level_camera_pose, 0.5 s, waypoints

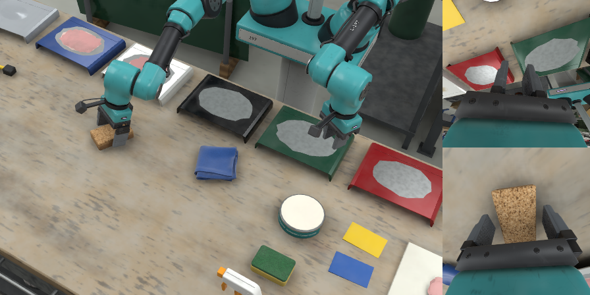R -266 1222 1120, -22 96 -16, -56 1 83, 90. L 339 1075 984, 0 100 0, -51 -1 86, 30. Camera 2131, 3 75 66, 100 -4 0
R434806530478596484444501583090 L585769496500600500449499586030

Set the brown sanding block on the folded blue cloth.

R434808530476596485448500585090
